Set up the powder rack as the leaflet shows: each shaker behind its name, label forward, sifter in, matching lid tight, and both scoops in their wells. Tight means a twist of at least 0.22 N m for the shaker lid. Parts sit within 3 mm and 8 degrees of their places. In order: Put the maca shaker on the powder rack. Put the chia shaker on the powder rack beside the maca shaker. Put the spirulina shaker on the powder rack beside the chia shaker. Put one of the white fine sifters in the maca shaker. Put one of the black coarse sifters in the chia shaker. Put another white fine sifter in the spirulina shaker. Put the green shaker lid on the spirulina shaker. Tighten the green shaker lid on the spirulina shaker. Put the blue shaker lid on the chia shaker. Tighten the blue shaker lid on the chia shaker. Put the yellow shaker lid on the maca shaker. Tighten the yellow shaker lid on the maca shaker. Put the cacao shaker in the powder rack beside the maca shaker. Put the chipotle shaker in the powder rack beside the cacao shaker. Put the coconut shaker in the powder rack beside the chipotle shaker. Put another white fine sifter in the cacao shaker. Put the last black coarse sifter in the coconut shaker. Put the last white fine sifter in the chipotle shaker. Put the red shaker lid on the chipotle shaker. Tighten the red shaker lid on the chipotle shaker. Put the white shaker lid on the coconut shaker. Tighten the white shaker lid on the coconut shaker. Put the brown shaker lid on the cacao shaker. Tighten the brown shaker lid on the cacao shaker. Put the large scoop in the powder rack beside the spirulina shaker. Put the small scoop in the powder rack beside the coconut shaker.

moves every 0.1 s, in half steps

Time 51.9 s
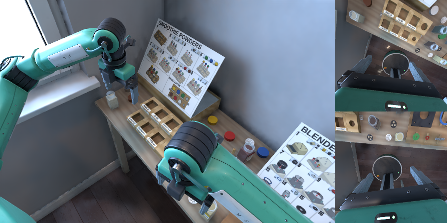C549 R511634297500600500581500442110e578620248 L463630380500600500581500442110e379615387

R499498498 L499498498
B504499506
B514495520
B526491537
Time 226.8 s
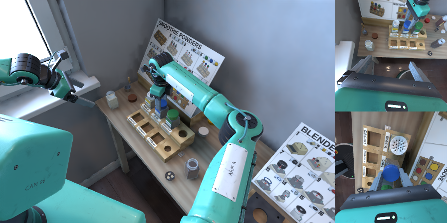C549 R497674411500600500547500589047e552622336 L428643393553579533553500415110e309598350

hold
R501500498500500500510
hold
hold
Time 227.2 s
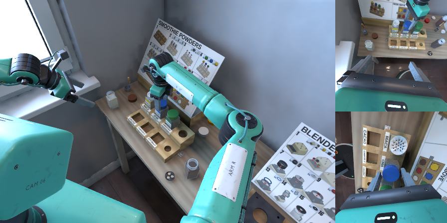C549 R497675411500600500547500588057e552622336 L428643393553579533553500415110e309598350

hold
R499496496500488500500
R499496496500468500500
R501496498500444500500
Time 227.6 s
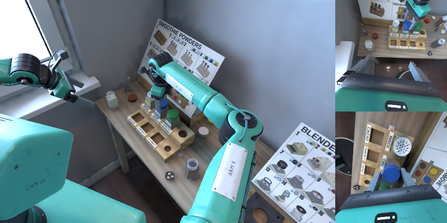C549 R496674411500600500531500595057e552622336 L428643393553579533553500415110e309598350

R501496498500420500500
R501498498500408500500
R499498496500402500500
R499498496500404500500
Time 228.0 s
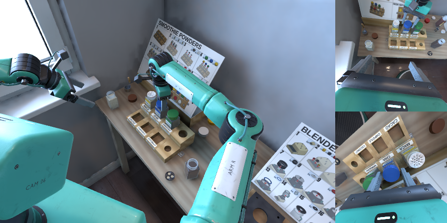C549 R496674411500600500462500592057e552621336 L428643393553579533553500415110e309598350

R501498498501402502500
R501498498501402502500
R501498498500404500500
R501498498500404500500
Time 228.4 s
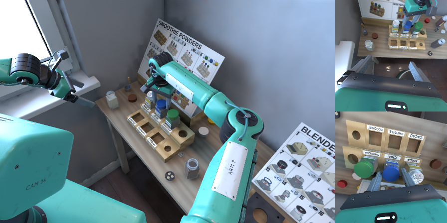C549 R496674411500600500410500543057e552620336 L428643393553579533553500415110e309598350

R501498498500402500500
R501498498502402499500
R501498498501402502500
R501498498500414500500
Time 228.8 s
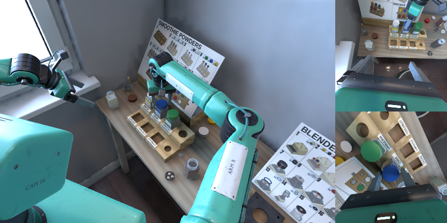C549 R497674411500600500405500470057e553619336 L428643393553579533553500415110e309598350

R501498498500434500500
R501498496500458500500
hold
R501498498
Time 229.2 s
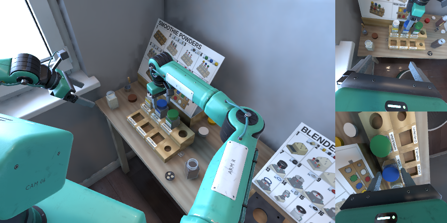C549 R497674411500600500415500447057e553619336 L428643393553579533553500415110e309598350

hold
R499498498500500500495
hold
R501498498501500502495
hold
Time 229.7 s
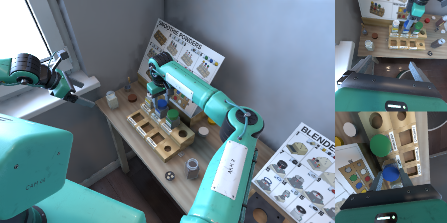C549 R497674411500600500415500447048e553619336 L428643393553579533553500415110e309598350

R501498496500500500495
R501498496
hold
hold
R501498498500500500495
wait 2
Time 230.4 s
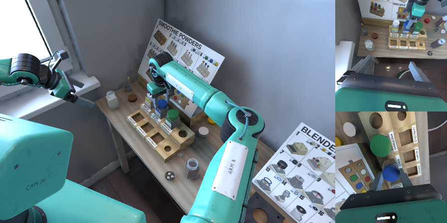C549 R497674411500600500415500447047e553619336 L428643393553579533553500415110e309598350

R501500498500504500500
R501500498500510500500
R499500496500518500500
R499500496500524500500
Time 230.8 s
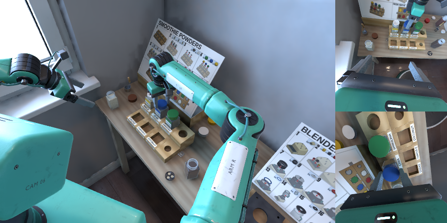C549 R497674411500600500412500453047e553619336 L428643393553579533553500415110e309598350

R499500498500528500500
R499500498500528500500
R499498498500528500500
R499500498500528500500
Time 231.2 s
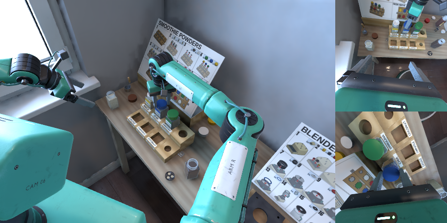C549 R497674411500600500404500473047e552619336 L428643393553579533553500415110e309598350

R501500496500528500500
R501500496502528499500
R501500496500526500500
R501500496500526500500
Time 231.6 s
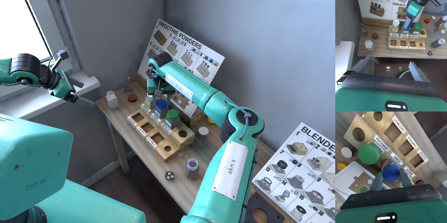C549 R497674411500600500400500491047e553619336 L428643393553579533553500415110e309598350

R501500496500526500500
R501498498500528500500
R501498498498528501500
R501498498500528500500
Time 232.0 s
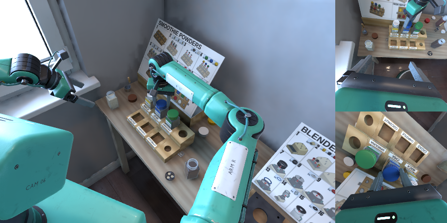C549 R497674411500600500401500515047e552619336 L428643393553579533553500415110e309598350

R501498496500528500500
R501498496500526500500
R501498498500526500500
R501500498500528500500
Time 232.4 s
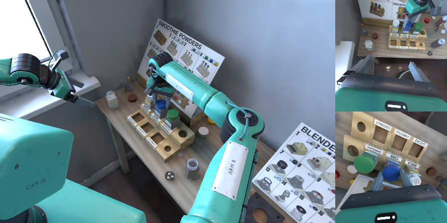C549 R497674411500600500405500532047e553620336 L428643393553579533553500415110e309598350

R501500498500528500500
R501498498500528500500
R501498498500528500500
R501498498500526500500
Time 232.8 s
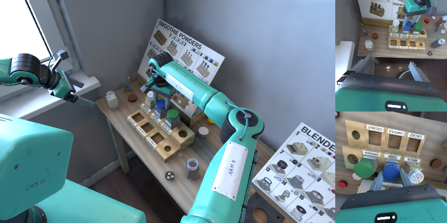C549 R497674411500600500416500554047e553620336 L428643393553579533553500415110e309598350

R501498498500526500500
R501498498500528500500
R501498498500528500500
R501498496500528500500
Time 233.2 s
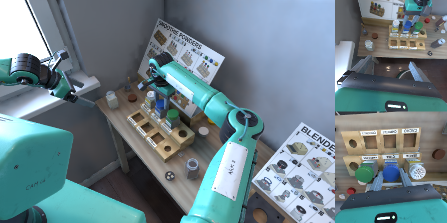C549 R497674411500600500429500570047e553620336 L428643393553579533553500415110e309598350

R499498496500528500500
R499498496500526500500
R499498496500520500500
R499498496500514500500
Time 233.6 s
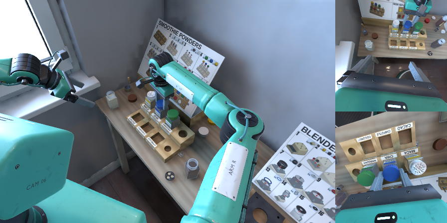C549 R497674411500600500441500581047e553620336 L428643393553579533553500415110e309598350

R499498496500512500500
R499498496500510500500
R499498496500510500500
R499498496500510500500
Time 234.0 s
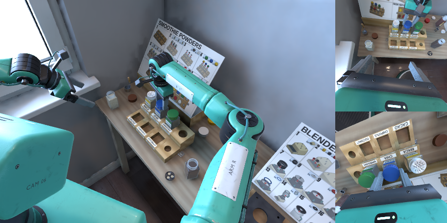C549 R497674411500600500448500585047e553620336 L428643393553579533553500415110e309598350

R499498496500510500500
R499498496498510501500
R501498498500496500500
hold
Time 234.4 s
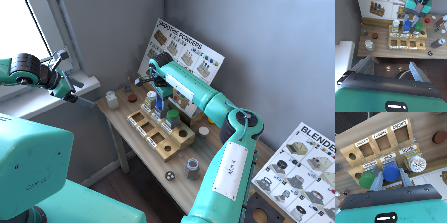C549 R497674411500600501451500587047e553620336 L428643393553579533553500415110e309598350

hold
hold
hold
R501498496500500500515
R501498496500500500509
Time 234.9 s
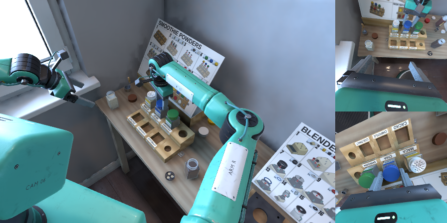C549 R497674411500600501450500587059e553620336 L428643393553579533553500415110e309598350

R501498498
hold
hold
hold
R501490498
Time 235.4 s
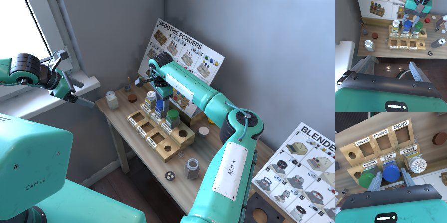C549 R497674411500600500450500587056e553620336 L428643393553579533553500415110e309598350

R501482498
R501470496
R504460493500496500505
R515458485501488498500
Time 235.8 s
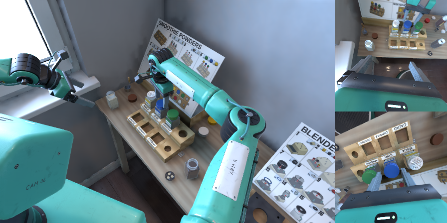C549 R497669410500600500449500586061e553617336 L428643393553579533553500415110e309598350

R524466476503478497497
R534480467505470495500
R540494464505466495500
R541498463505464495500
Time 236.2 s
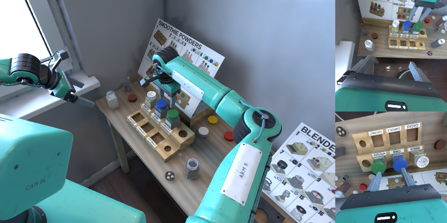C549 R504664404504600504432499573058e562615331 L428643393553579533553500415110e309598350

R539498462505464495500
R537498462505466495500
R539500462505466496500
R539500462507464496500
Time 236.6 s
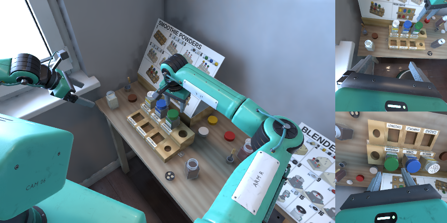C549 R512664397506599510415500552058e572614323 L428643393553578532553500415110e309598350

R537500460507464496500
R535500463506464498500
R538500464506466498500
R538500464508466498500
